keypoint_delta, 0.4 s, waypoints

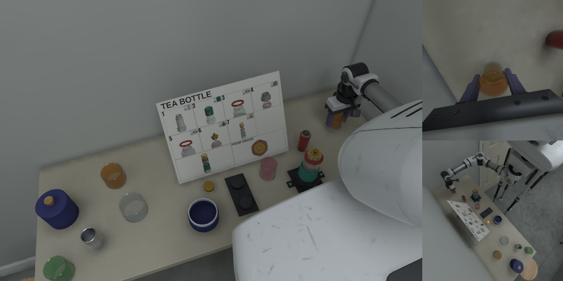R 414 895 762, 0 100 0, -95 0 -30, 53. Base. Camera 951, -5 79 61, 100 6 0

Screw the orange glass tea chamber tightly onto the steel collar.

R453391433478500522525501478
